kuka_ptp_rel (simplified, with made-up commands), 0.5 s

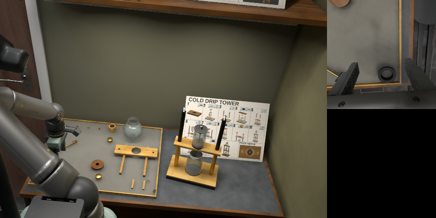R joints -79 47 -63 126 61 48 65, 399 185 933, 0 -1 -100, -100 0 0, 75. Torso joints 587. Base. Camera -553 -210 1910, 81 -2 -59, 4 -100 8

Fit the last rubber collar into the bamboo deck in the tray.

PTP_REL {A1 -2.72, A2 7.59, A3 7.15, A4 -7.54, A5 5.21, A6 -0.71, A7 9.64}
GRIP(74.6)
